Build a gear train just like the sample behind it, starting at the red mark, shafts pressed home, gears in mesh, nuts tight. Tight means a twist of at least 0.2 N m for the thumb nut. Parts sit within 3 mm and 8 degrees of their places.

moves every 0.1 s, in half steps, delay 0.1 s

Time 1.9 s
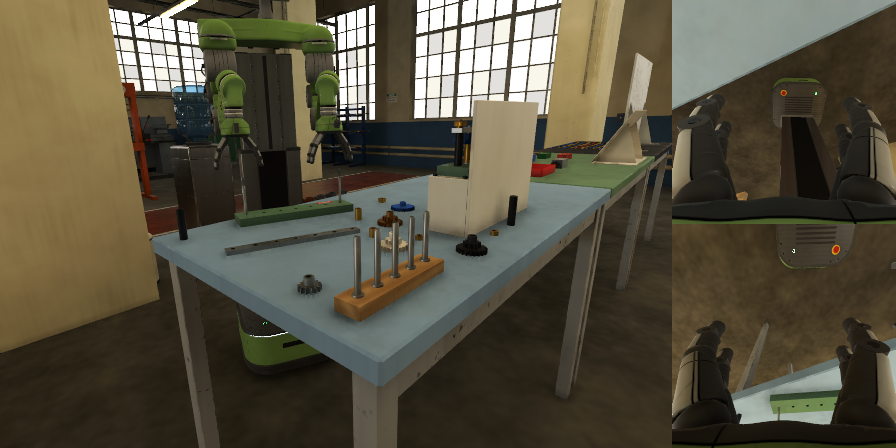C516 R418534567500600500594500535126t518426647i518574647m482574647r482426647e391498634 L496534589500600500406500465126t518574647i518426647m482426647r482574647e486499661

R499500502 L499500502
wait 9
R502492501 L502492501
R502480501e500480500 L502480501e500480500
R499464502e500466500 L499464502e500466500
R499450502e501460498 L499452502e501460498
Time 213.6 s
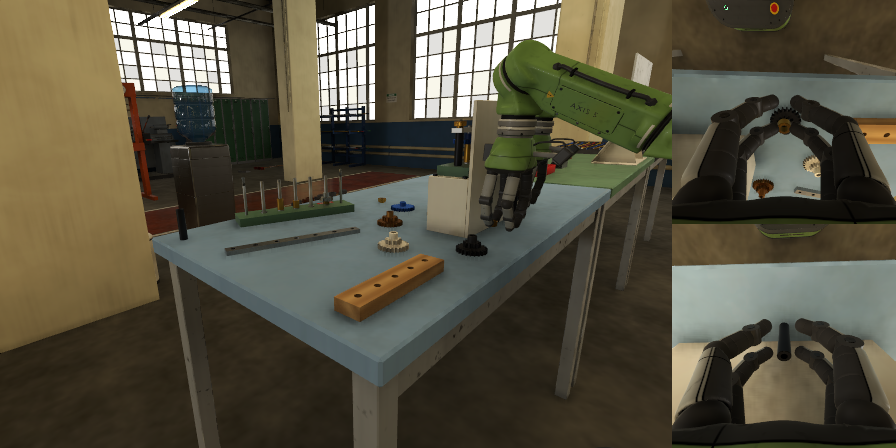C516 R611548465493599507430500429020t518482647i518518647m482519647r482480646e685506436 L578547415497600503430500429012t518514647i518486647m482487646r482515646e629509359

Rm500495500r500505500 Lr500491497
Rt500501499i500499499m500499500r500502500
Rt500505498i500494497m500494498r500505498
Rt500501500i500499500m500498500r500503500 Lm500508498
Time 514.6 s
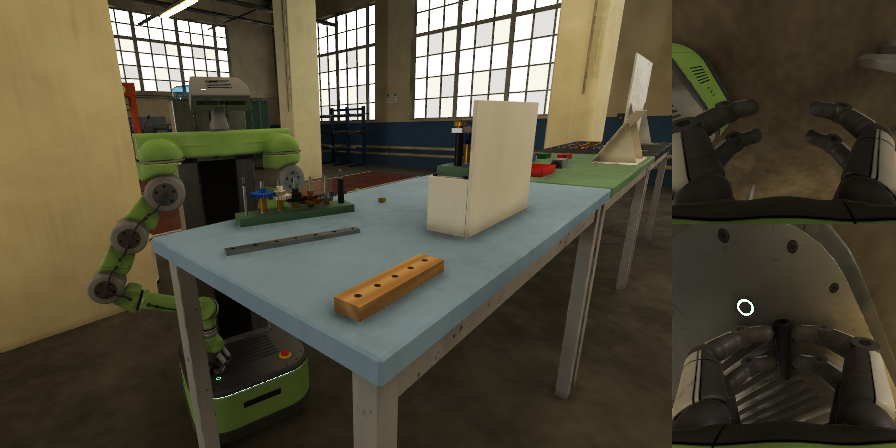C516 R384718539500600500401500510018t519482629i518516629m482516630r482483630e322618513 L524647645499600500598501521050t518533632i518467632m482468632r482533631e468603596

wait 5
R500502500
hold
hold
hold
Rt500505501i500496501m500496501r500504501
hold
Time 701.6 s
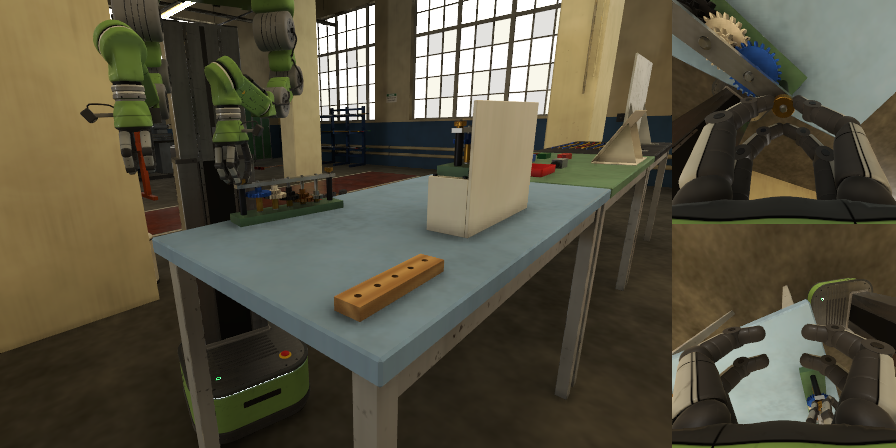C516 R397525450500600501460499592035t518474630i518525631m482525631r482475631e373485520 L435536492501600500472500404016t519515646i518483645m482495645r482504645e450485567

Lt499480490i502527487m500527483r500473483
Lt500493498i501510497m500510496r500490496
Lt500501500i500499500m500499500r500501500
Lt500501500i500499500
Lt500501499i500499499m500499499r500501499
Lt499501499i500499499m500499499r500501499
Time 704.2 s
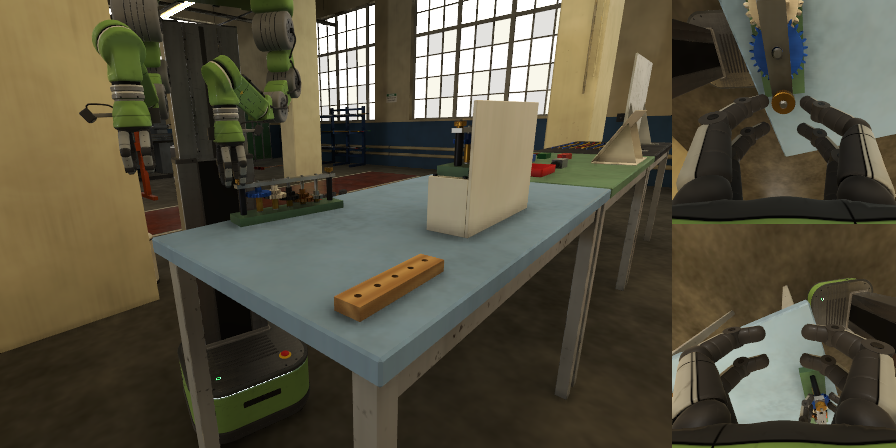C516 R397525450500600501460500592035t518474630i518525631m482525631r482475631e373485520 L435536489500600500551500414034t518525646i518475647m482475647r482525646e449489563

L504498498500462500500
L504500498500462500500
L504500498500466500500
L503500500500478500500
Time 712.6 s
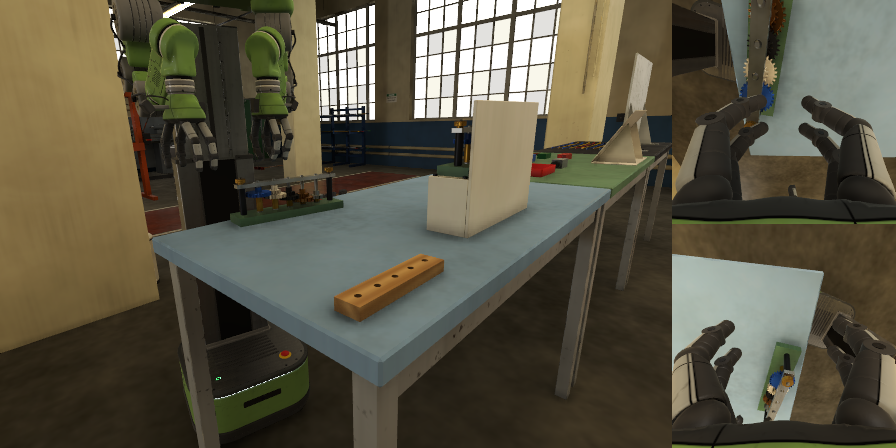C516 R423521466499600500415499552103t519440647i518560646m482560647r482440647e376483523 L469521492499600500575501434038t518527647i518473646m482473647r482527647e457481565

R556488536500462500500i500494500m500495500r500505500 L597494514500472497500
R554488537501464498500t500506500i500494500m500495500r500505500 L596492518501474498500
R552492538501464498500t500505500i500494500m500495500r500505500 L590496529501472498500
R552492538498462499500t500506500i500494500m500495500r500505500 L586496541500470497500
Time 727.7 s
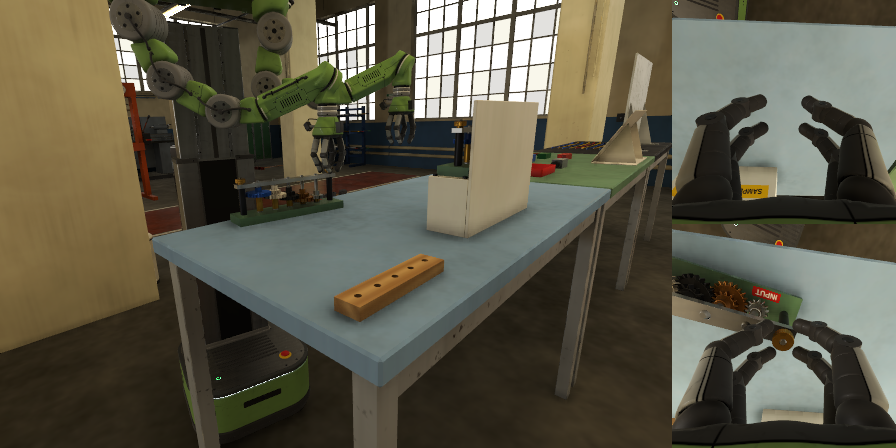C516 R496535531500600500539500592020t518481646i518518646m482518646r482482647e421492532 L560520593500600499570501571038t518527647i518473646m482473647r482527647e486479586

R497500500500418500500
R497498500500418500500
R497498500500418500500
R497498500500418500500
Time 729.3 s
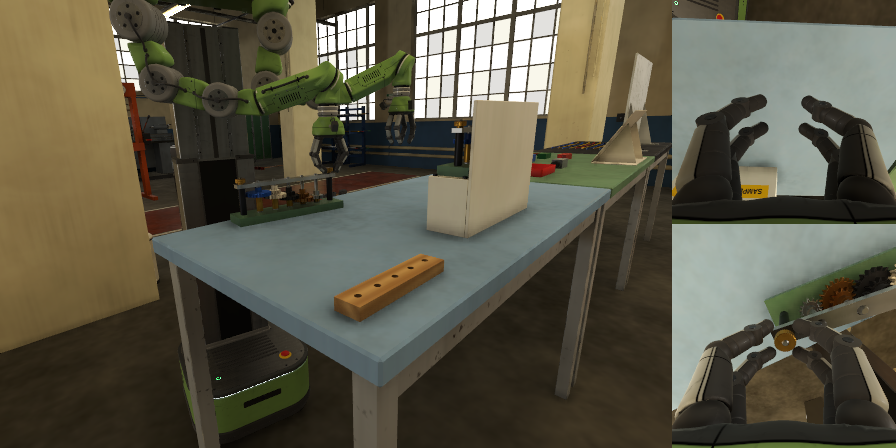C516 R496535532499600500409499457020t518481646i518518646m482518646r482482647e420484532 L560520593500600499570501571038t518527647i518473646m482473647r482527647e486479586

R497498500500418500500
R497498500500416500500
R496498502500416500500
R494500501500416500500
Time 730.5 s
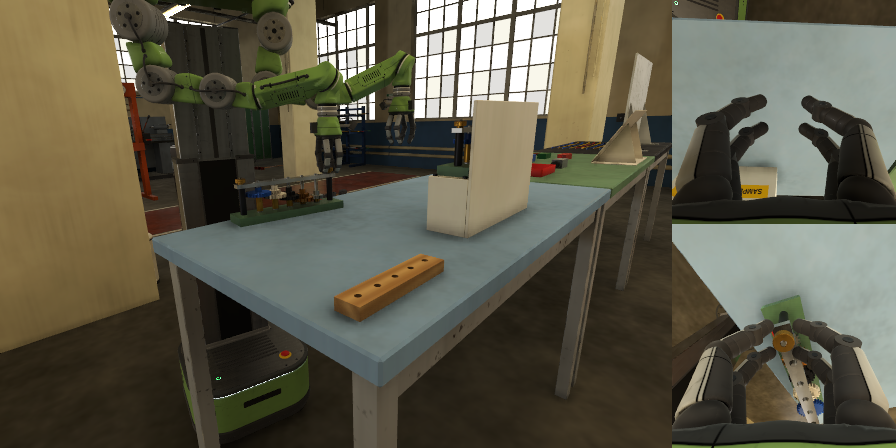C516 R496535532499600500538500407020t518481646i518518646m482518646r482482647e419478532 L560520593500600499570501571038t518527647i518473646m482473647r482527647e486479586

hold
hold
Rt500505500i500495500m500496500r500505500
hold
Rt500505500r500505500
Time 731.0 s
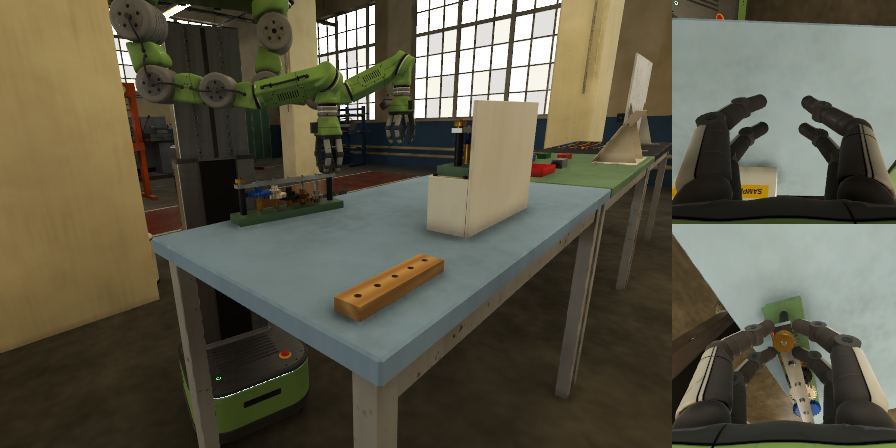C516 R496535532499600500538500407014t518485646i518515647m482515646r482485647e419478532 L560520593500600499570501571038t518527647i518473646m482473647r482527647e486479586

Rt500505500i500495500m500496500r500505500
Rt500505500i500495500m500496500r500505500
Rt500505500i500495500r500505500
Rt500505500i500495500m500496500r500505500
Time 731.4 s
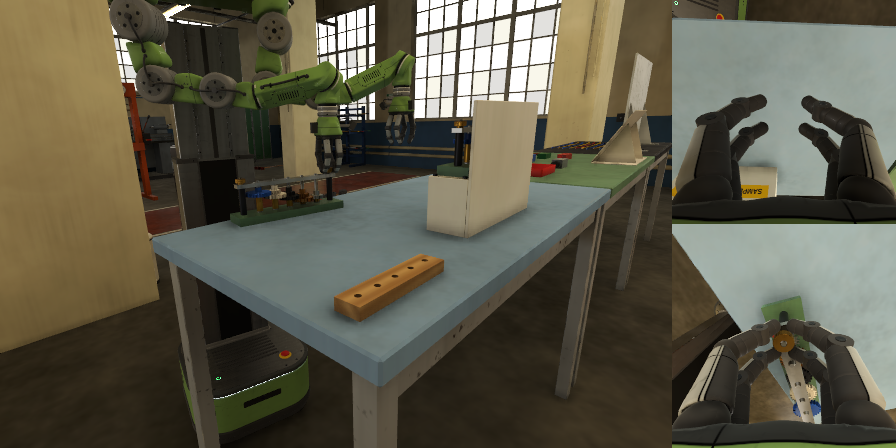C516 R496535532499600500538500407003t518491646i518510647m482511646r482490647e419478532 L560520593500600499570501571038t518527647i518473646m482473647r482527647e486479586

Rt500505500i500495500m500496501r500506500
Ri500496500m500496500r500501499
Rt500501499i500497499m500498499r500504498
R497498500500506500500t500505497i500492496m500493496r500509495
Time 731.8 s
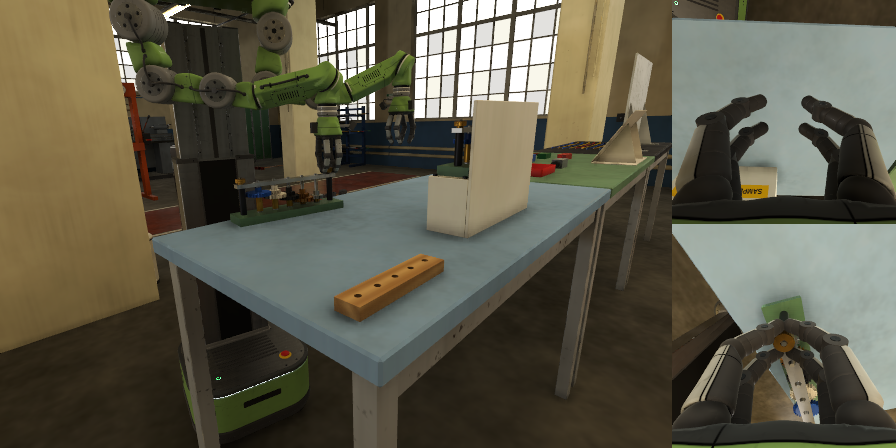C516 R495535532499600500538500407000t518494647i518507647m482509647r482492647e419478532 L560520593500600499570501571038t518527647i518473646m482473647r482527647e486479586

R499498502500516500500i500491495m500492496r500511496
R499498502498530499500m500493497
R497496500500542497500t500507497i500490495m500492497r500510496
R497498500501554498500t500508496i500488494m500490495r500512494
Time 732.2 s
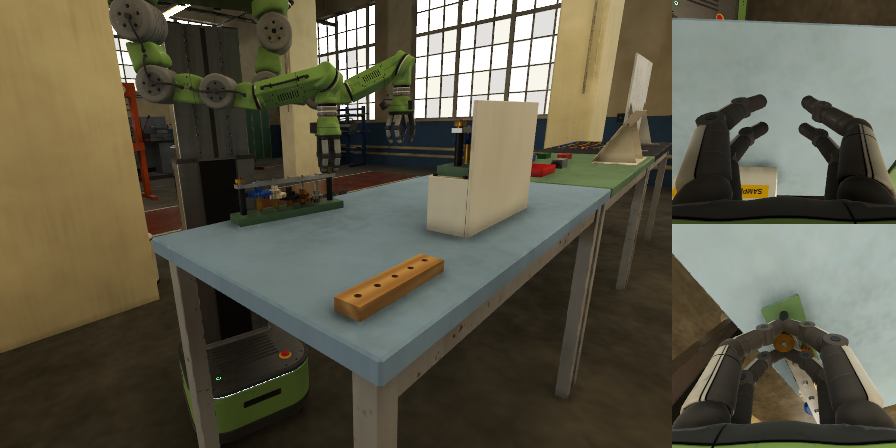C516 R495535532500600500518500402000t518494646i518506646m482507645r482495646e419480532 L560520593500600499570501571038t518527647i518473646m482473647r482527647e486479586

R499498502500566500500t500510495i500486493m500488494r500514493
R500498500500574500500t500511495i500484492m500486493r500515492
R500498500500574500500t500512494i500482491m500486493r500514493
R500496500500574500500t500513493i500481490m500484492r500514492
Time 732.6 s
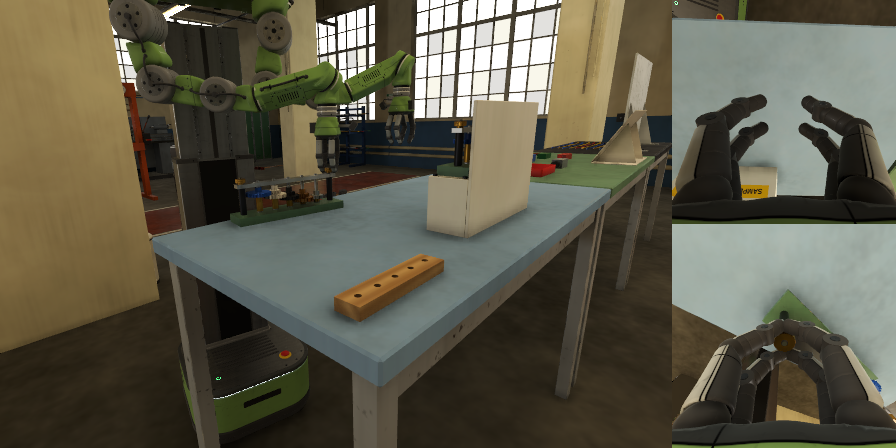C516 R496535532500600500467500406000t518494646i518505646m482506645r482499644e419482532 L560520593500600499570501571038t518527647i518473646m482473647r482527647e486479586

R499496502498574499500
R499498502498574499500t500513494
R499498502500576500500
R497498500500576500500
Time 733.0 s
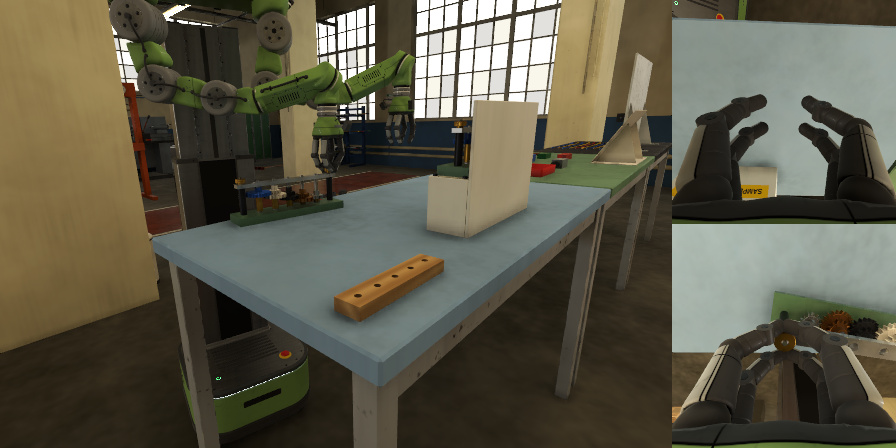C516 R496535532500600500418500443000t519495646i518505646m482506645r482499644e419484532 L560520593500600499570501571038t518527647i518473646m482473647r482527647e486479586

R498498499500574500500
R497498500500574500500
R497498500500574500500
R497498500498574499500
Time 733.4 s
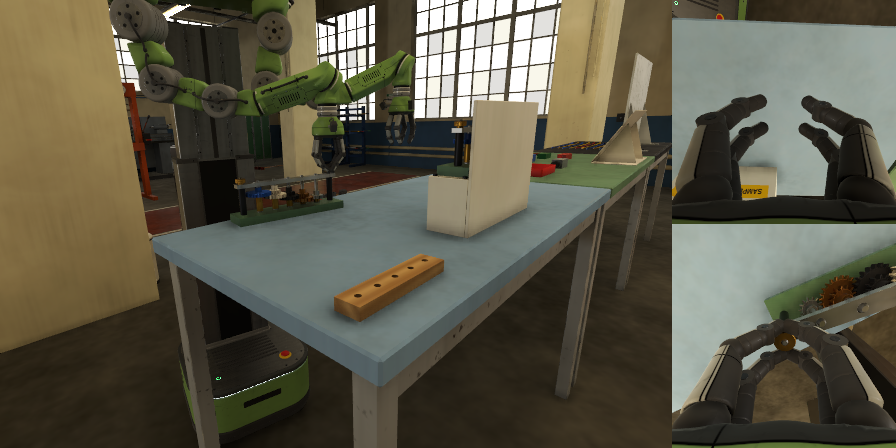C516 R496535532500600500401500488000t519495646i518505646m482506645r482499644e420486532 L560520593500600499570501571038t518527647i518473646m482473647r482527647e486479586

R497498500498574499500
R497498500500574500500
R497498500500574500500
R497496500500574500500
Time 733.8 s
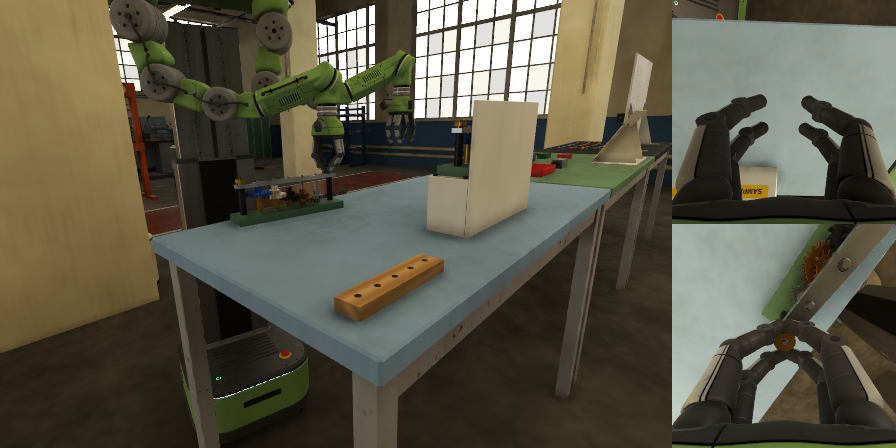C516 R496535532500600500413500549000t519495646i518505646m482506645r482499644e420488532 L560520593500600499570501571038t518527647i518473646m482473647r482527647e486479586

R499496502500574500500
R499498502500576500500
R499496502500574500500
R498496503500574500500
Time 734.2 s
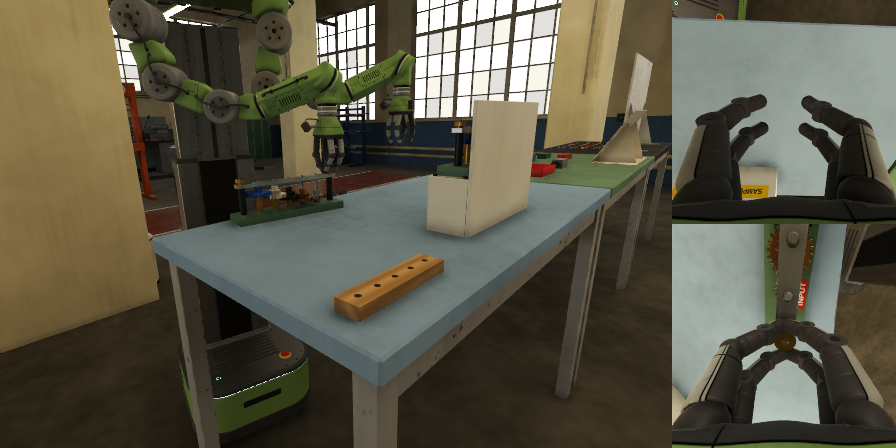C516 R496535531500600500446500584000t519495646i518505646m482506645r482499644e421490532 L560520593500600499570501571038t518527647i518473646m482473647r482527647e486479586

R498498503500574500500
R499498502500574500500
R498498503500574500500
R498498503500574500500
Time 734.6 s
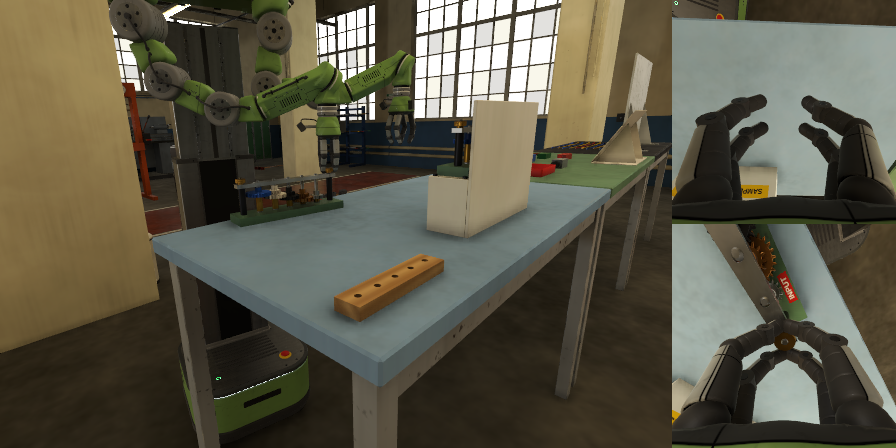C516 R496535531500600500498500600000t519494646i518505646m482506645r482499644e421491532 L560520593500600499570501571038t518527647i518473646m482473647r482527647e486479586

R499498502500574500500
R499498502500574500500
R499498502498574499500
R499498502498574499500
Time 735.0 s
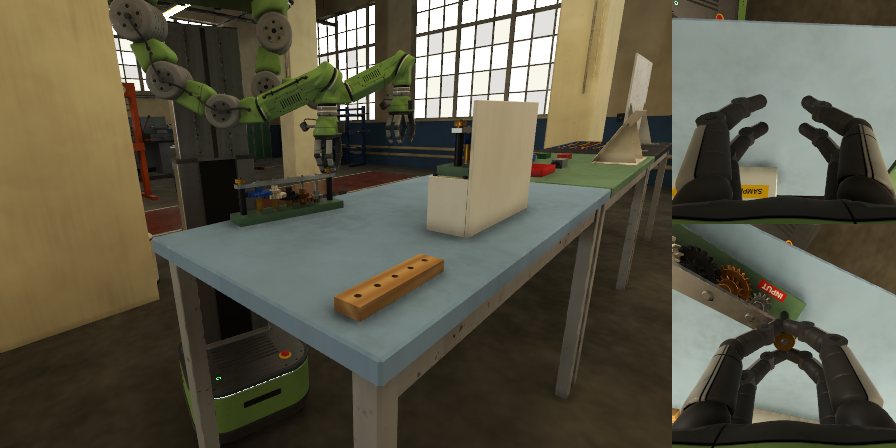C516 R496535531500600500551500586000t519494646i518505646m482506645r482499644e421493532 L560520593500600499570501571038t518527647i518473646m482473647r482527647e486479586

R499498502500576500500
R499498502501574498500
R497498500501574498500
R497498500500574500500
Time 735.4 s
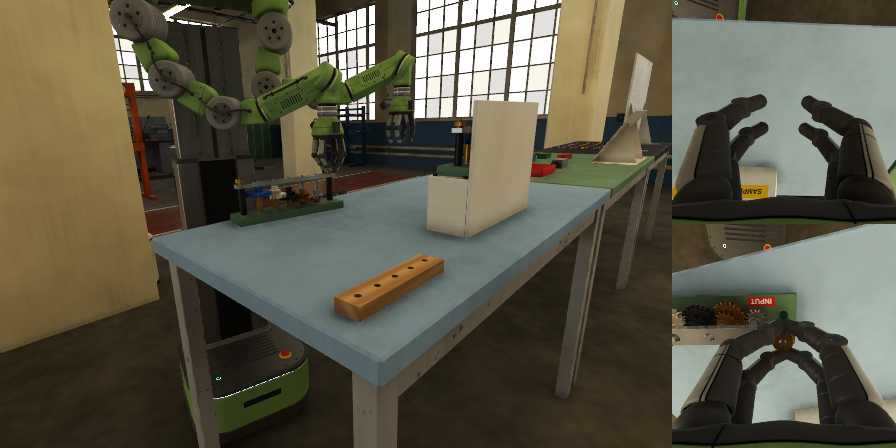C516 R496535531500600500589500546000t519495646i518505646m482506645r482499644e422494532 L560520593500600499570501571038t518527647i518473646m482473647r482527647e486479586

R497498500500574500500
R496498499500574500500
R494498501500576500500
R496498502500574500500
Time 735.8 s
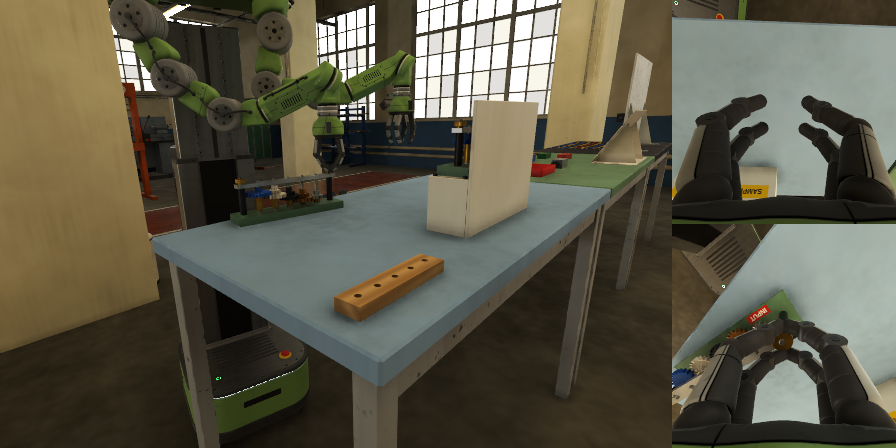C516 R496535531500600500599500485000t519495646i518505646m482506645r482499644e422495532 L560520593500600499570501571038t518527647i518473646m482473647r482527647e486479586

R496498502500574500500r500514492
R496498502500568500500
R496498502498560499500
R496498502498548499500
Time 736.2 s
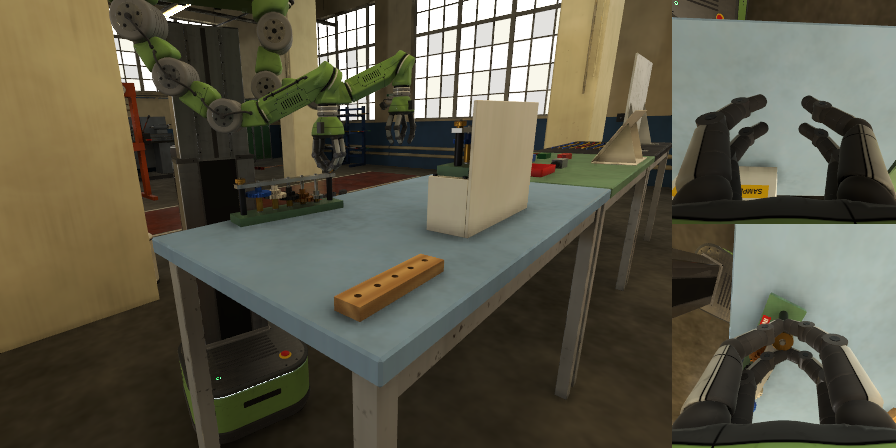C516 R496535531500600500580500441000t519495646i518505646m482506645r482499644e422496532 L560520593500600499570501571038t518527647i518473646m482473647r482527647e486479586

R496498502500536500500
R498498503500524500500
hold
hold
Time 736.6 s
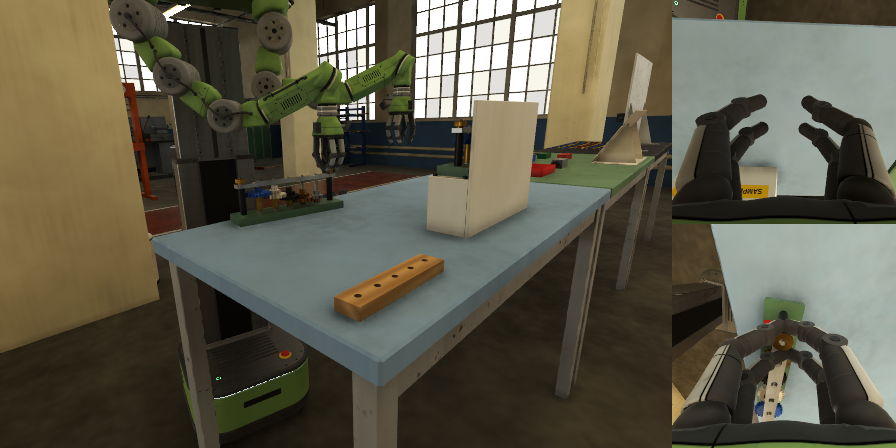C516 R496535531500600500571500429000t519495646i518505646m482506645r482499644e422496532 L560520593500600499570501571038t518527647i518473646m482473647r482527647e486479586

hold
Rt500511494i500484491m500486493r500512493
Rt500502497i500495496m500496497r500501498
Rt500491500i500508500m500508501r500488502
Rt500488501i500512501m500512502r500483503
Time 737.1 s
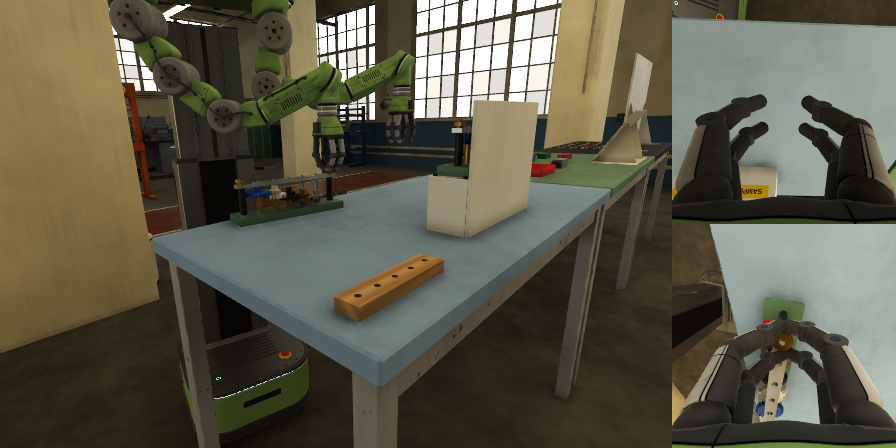C516 R496535531500600499571500429000t519493645i518506645m482507645r482497644e422496532 L560520593500600499570501571038t518527647i518473646m482473647r482527647e486479586

Rr500484503
Rt500494501i500508501r500486502
Rr500494500
Rm500501500r500499500
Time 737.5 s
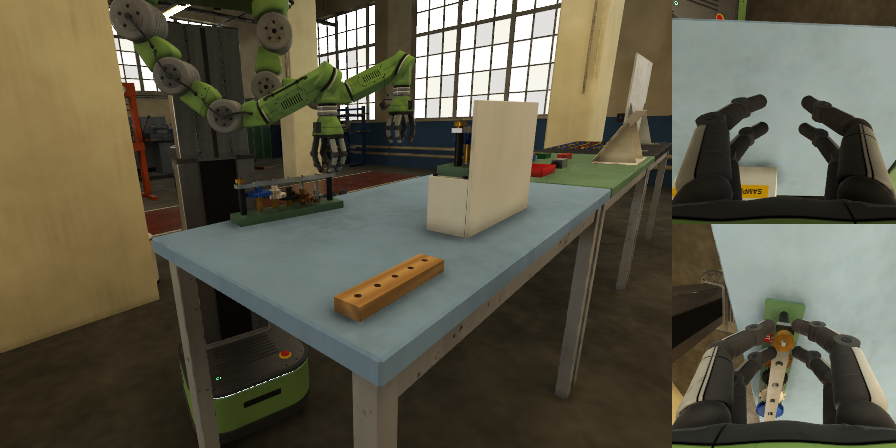C516 R496535532500600500571500430019t519482647i518517646m482518647r482481647e422496532 L560520593500600499570501571038t518527647i518473646m482473647r482527647e486479586

R496498499500494500500
R496498499500484500500
R497498500500470500500
R497498500500456500500
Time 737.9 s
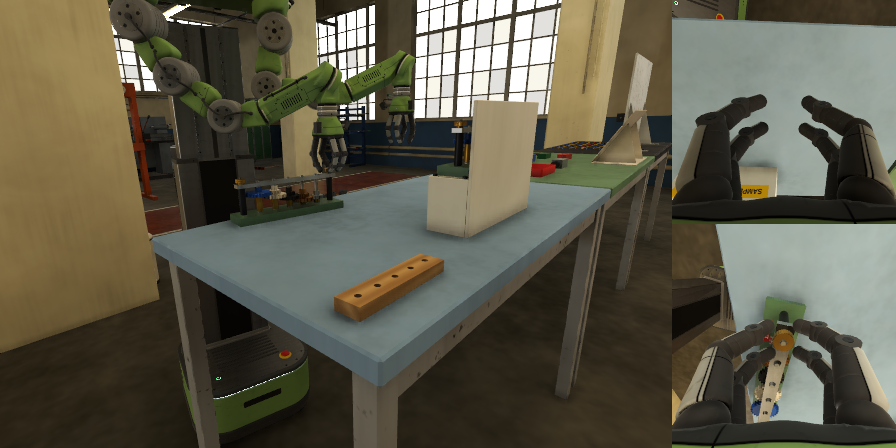C516 R496535532500600500582500442020t519482647i518518646m482518647r482482647e422496532 L560520593500600499570501571038t518527647i518473646m482473647r482527647e486479586

R497498500500442500500
R497500500500430500500
R497498500500422500500
R497498500500418500500
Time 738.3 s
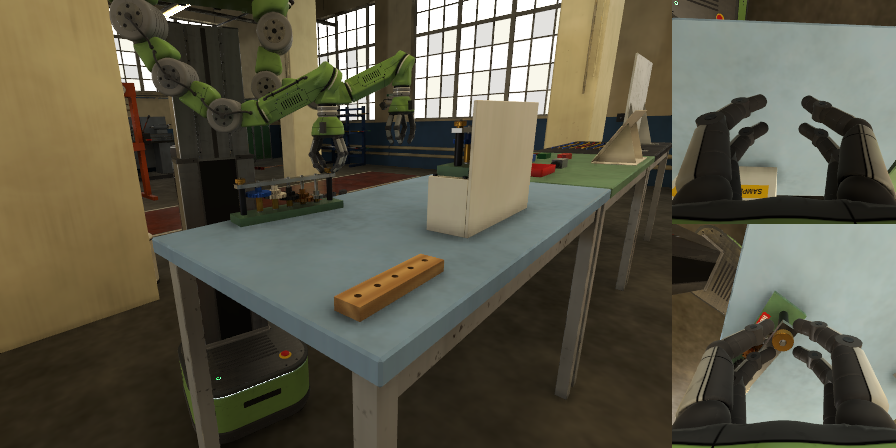C516 R496535531500600500600500492020t519482647i518518646m482518647r482482647e422495532 L560520593500600499570501571038t518527647i518473646m482473647r482527647e486479586

R497498500500416500500
R496498502500416500500
R497498500500416500500
R497498500500416500500
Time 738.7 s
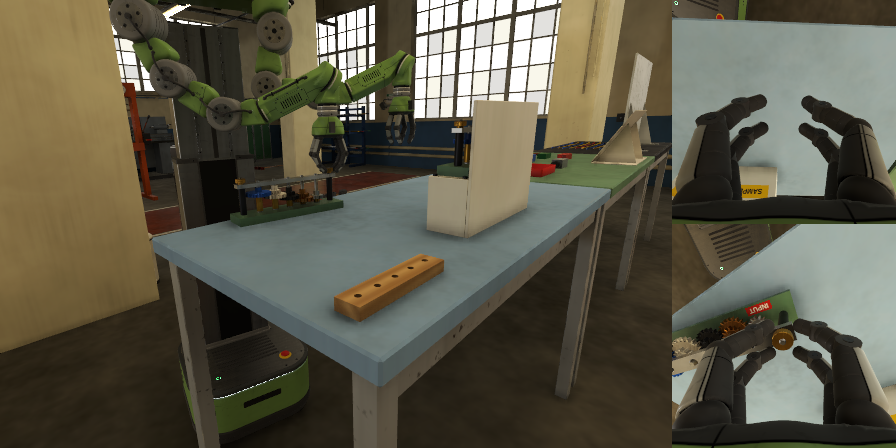C516 R496535531500600500585500552020t519482647i518518646m482518647r482482647e422494532 L560520593500600499570501571038t518527647i518473646m482473647r482527647e486479586

R497498500500418500500
R497498500500418500500
R497500500500416500500
R497500500500418500500
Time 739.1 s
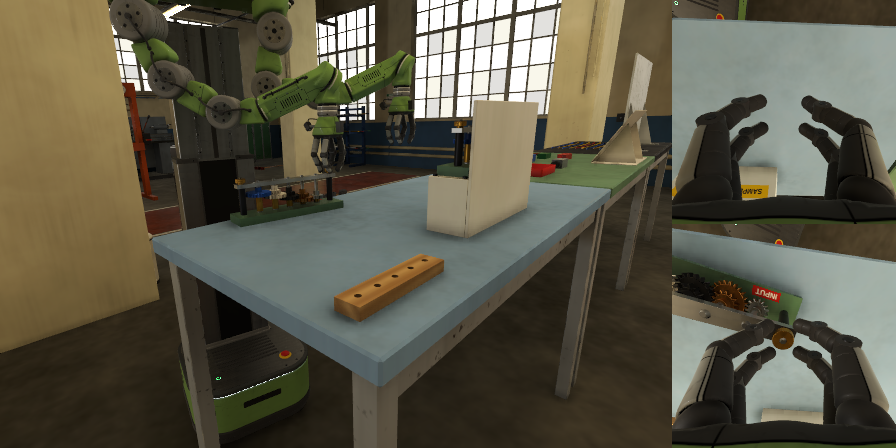C516 R496535531500600500539500592020t519482647i518518646m482518647r482482647e421493532 L560520593500600499570501571038t518527647i518473646m482473647r482527647e486479586

R496498502500418500500
R497498500500416500500
R497498500500418500500
R497498500500418500500
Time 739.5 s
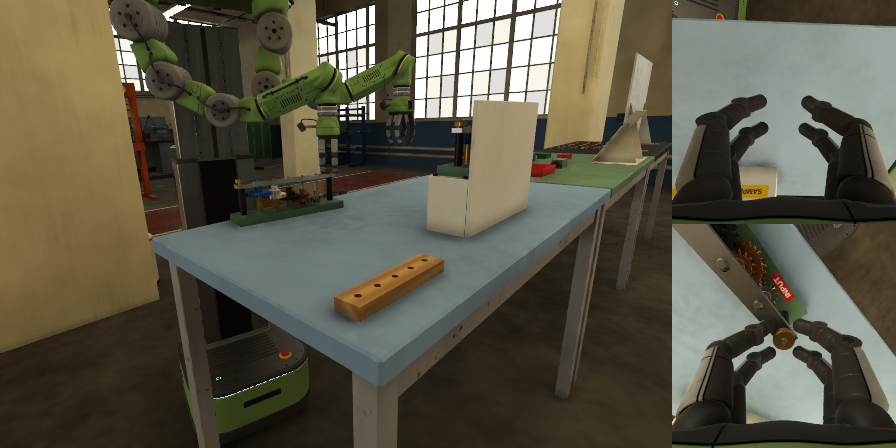C516 R496535531500600500486500599020t519482647i518518646m482518647r482482647e421491532 L560520593500600499570501571038t518527647i518473646m482473647r482527647e486479586

R496498502500418500500
R494498501500416500500
R497498500500416500500
R497498500500418500500
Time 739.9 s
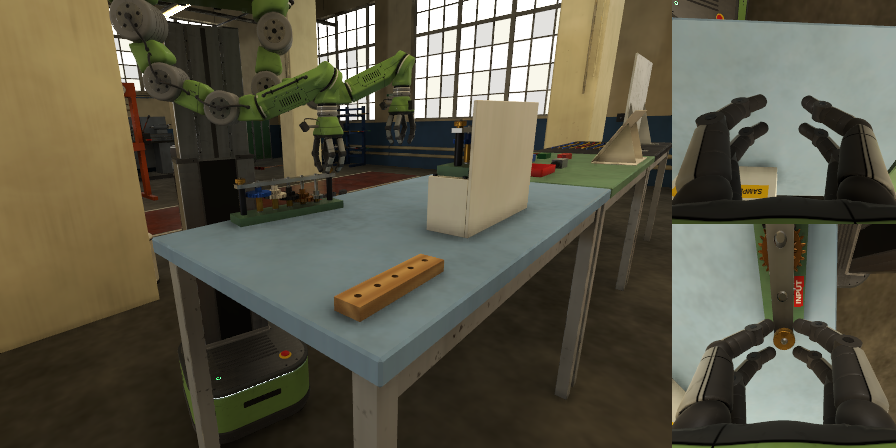C516 R496535532500600500431500572020t519482647i518518646m482518647r482482647e421490532 L560520593500600499570501571038t518527647i518473646m482473647r482527647e486479586

R497498500500418500500
R497498500500416500500
R497498500500416500500
R496498502500418500500
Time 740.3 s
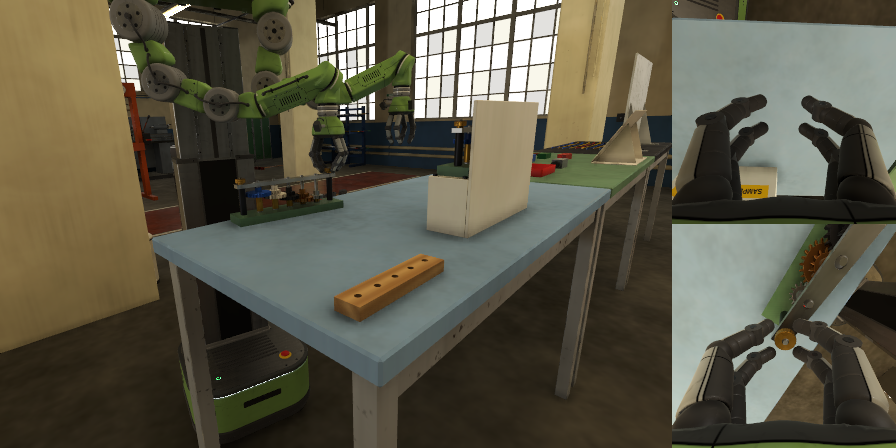C516 R496535532499600500402499518020t519482647i518518646m482518647r482482647e420487532 L560520593500600499570501571038t518527647i518473646m482473647r482527647e486479586

R497498500501418498500
R497498500501418498500
R496500499500416500500
R494500501500416500500
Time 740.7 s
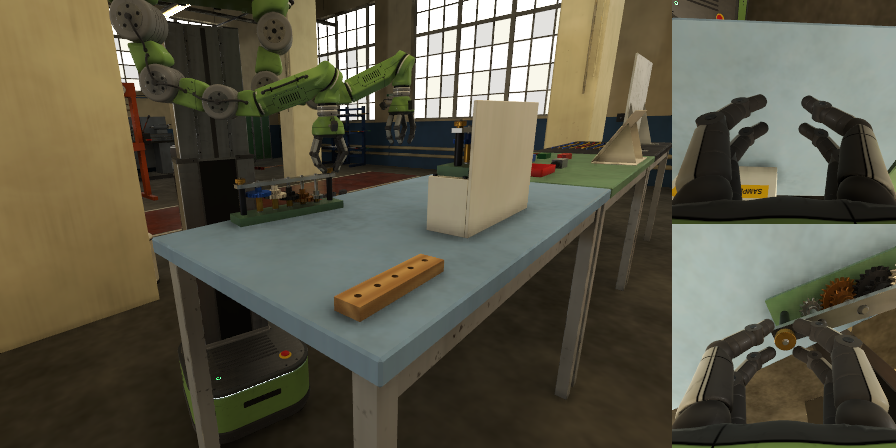C516 R496535532499600500409499458020t519482647i518518646m482518647r482482647e420485532 L560520593500600499570501571038t518527647i518473646m482473647r482527647e486479586

R496498502500418500500
R499498502500418500500
R497498500500416500500
R497498500501416498500
